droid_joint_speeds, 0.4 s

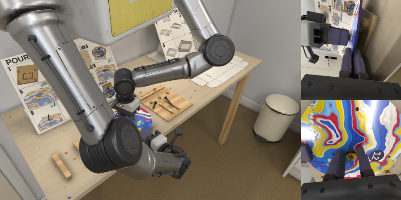R joints -47 2 -46 115 -31 -79 130, 4 -1 48, 0 0 -100, 100 5 0, 29. L joints -38 8 -68 55 -139 -90 46, -84 19 28, 97 -23 0, 0 0 -100, 4. Torso joints 542. Base. Camera -399 448 624, 43 -65 -63, -83 -56 1

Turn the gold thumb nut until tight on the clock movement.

[0.50, 0.37, -0.55, 0.00, 0.29, -0.31, -1.40, 0.70, 0.00, 0.00, 0.00, 0.00, 0.00, 0.00, 0.00, 1.00, 0.000, 0.000, 0.000, 0.000]
